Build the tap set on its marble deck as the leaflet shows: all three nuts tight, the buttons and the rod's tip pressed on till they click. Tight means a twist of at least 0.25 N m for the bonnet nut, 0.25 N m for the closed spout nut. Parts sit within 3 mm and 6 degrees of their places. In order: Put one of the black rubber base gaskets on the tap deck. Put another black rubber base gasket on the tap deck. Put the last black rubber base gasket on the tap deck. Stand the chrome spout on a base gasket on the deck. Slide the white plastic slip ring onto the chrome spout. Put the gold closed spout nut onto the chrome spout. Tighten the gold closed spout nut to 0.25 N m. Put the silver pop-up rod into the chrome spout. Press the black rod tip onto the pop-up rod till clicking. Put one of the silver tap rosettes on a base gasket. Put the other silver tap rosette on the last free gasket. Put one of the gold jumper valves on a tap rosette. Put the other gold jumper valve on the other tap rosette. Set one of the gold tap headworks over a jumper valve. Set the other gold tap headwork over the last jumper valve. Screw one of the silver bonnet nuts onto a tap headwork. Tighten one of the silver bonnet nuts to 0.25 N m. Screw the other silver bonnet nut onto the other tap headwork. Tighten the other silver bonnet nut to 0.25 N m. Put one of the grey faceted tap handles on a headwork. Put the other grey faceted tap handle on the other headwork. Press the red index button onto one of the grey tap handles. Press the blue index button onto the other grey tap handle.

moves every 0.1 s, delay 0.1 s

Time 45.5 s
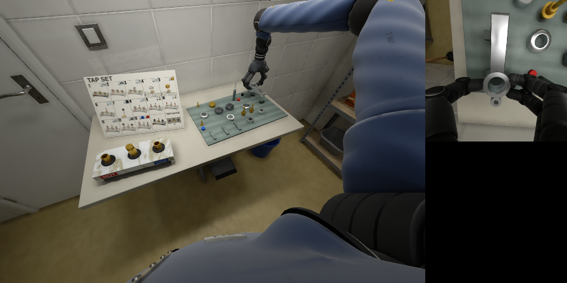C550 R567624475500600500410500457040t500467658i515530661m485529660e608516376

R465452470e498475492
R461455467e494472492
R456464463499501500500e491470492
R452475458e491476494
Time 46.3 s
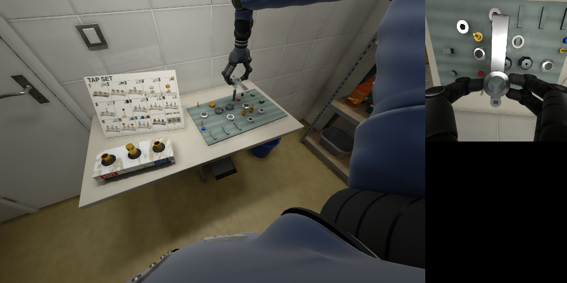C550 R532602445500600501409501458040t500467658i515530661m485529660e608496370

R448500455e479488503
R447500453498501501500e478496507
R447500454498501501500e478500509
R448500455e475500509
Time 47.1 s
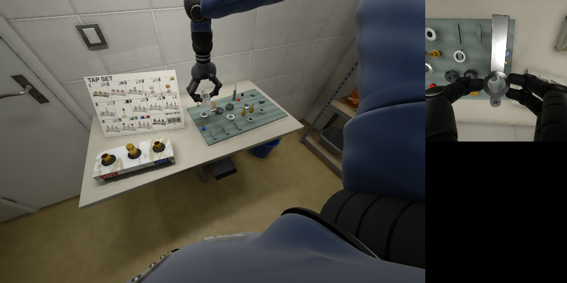C550 R489604409501600501408501460040t500467659i515530661m485529660e589489373

R448500455499501501500e462500508
R449500455e459502508
R448500454499501500500e457502507
R449500455e455501505
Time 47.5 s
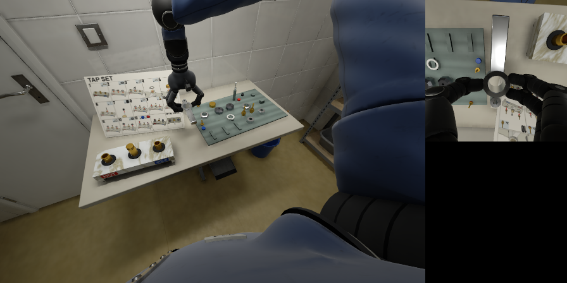C550 R468604391500600501408501462040t500467659i515530661m485529660e573488376

R449500455499501501500e453501503
R448499455e452502502
R448499454499501501500e450503501
R448501454e448504498
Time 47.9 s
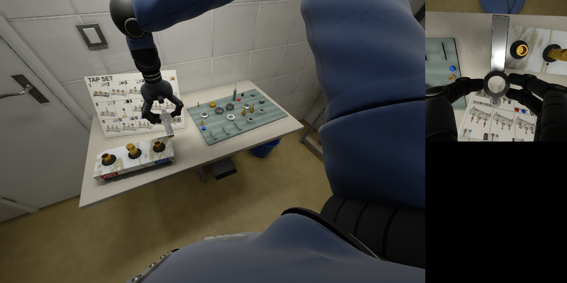C550 R447605373500600501407501463040t500467659i515530661m485529660e553487377

R449500455e447504496
R451500457499500500500e449504494
R456499461e454504493
R462500465e461505493
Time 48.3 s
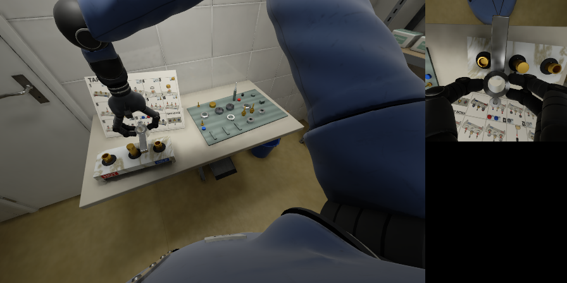C550 R427606355501600501407501464040t500467659i515530661m485529660e530487375

R472500475e472504494
R481500483e482504497
R491499491e492503499
Re499502501
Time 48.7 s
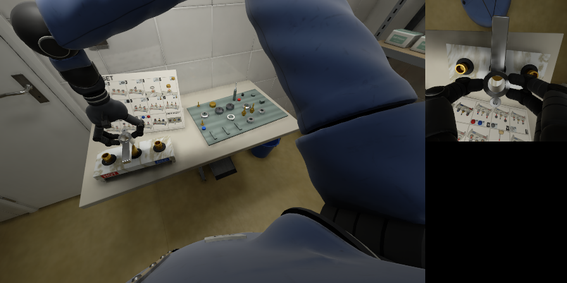C550 R417607346500600501407501464040t500467659i515530661m485529660e517488372

hold
hold
R499498499499500500500
hold
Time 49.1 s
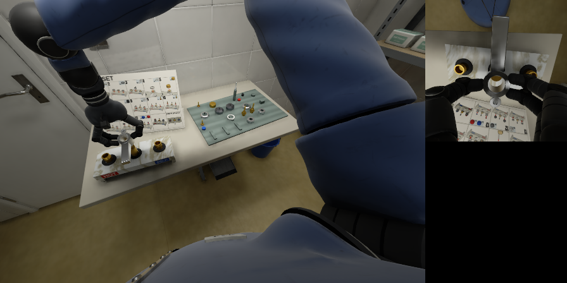C550 R416607346500600500407500464040t500467659i515530661m485529660e516488372

R499499499496500499500
R499501500492500498500
R499503501490500497500
R499504501491500498500
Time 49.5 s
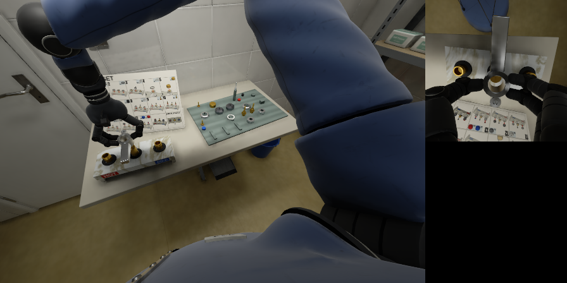C550 R416607346502600493407499464040t500467659i515530661m485529660e517490373

R499504500492500498500
R500504499494501498500
R499504499i500486493m500491497
R499505499499500500500
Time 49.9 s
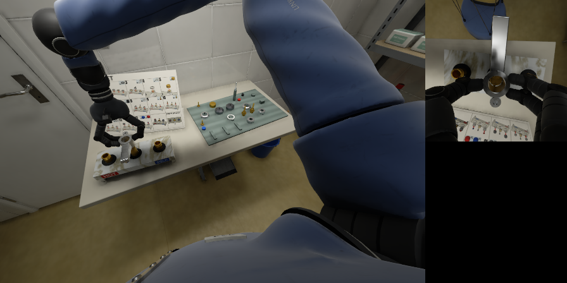C550 R416610346504598483406498465040t500467659i515530661m485529660e517496375

R499504498
R500504499
R500504499
R500505499e497502500
